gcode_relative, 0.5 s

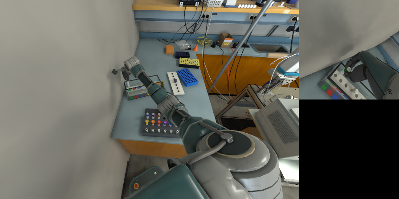R 730 -177 180, 4 1 -100, 100 3 4, 6, tips 15 36 124, 24 56 125, 6 58 125, -10 43 56, -22 42 51. Base. Head -29 54. Camera 119 -39 743, 52 -28 -81, -48 -88 0

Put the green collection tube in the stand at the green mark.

G91 G1 X-0.7 Y0.2 Z-32.8 A0.0 B0.0 C0.0 S0.0
